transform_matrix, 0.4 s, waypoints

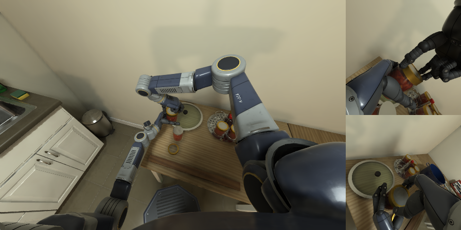R 515 -110 240, 0 0 -100, -1 -100 0, 63, tips 19 9 125, 23 87 125, 5 85 125, -10 43 56, -22 42 51. L 517 -131 188, 0 -100 -7, -100 0 0, 96, tips 15 12 123, 21 -106 124, 4 -107 125, -12 -106 122, -27 -102 104. Base. Camera 108 -18 744, 60 -14 -79, -23 -97 0
right matrix: 1.000 -0.012 -0.003 0.515 -0.012 -1.000 0.001 -0.110 -0.003 -0.001 -1.000 0.240; gripper: 0.063; thumb: 0.019 0.009 0.125; index: 0.023 0.087 0.125; middle: 0.005 0.085 0.125; ring: -0.010 0.043 0.056; little: -0.022 0.042 0.051
left matrix: 0.002 -1.000 0.000 0.517 -0.071 0.000 -0.997 -0.131 0.997 0.002 -0.071 0.188; gripper: 0.096; thumb: 0.015 0.012 0.123; index: 0.021 -0.106 0.124; middle: 0.004 -0.107 0.125; ring: -0.012 -0.106 0.122; little: -0.027 -0.102 0.104
base: 0.000 0.000 0.000

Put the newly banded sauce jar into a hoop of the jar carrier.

right matrix: 1.000 -0.010 -0.002 0.515 -0.010 -1.000 0.002 -0.111 -0.002 -0.002 -1.000 0.242; gripper: 0.048; thumb: 0.017 0.044 0.118; index: 0.021 0.068 0.123; middle: 0.006 0.070 0.122; little: -0.021 0.041 0.051
left matrix: 0.002 -1.000 0.000 0.518 -0.071 0.000 -0.997 -0.088 0.997 0.002 -0.071 0.190; thumb: 0.016 0.013 0.123; index: 0.021 -0.107 0.124; middle: 0.004 -0.106 0.125; ring: -0.012 -0.107 0.122; little: -0.028 -0.106 0.101
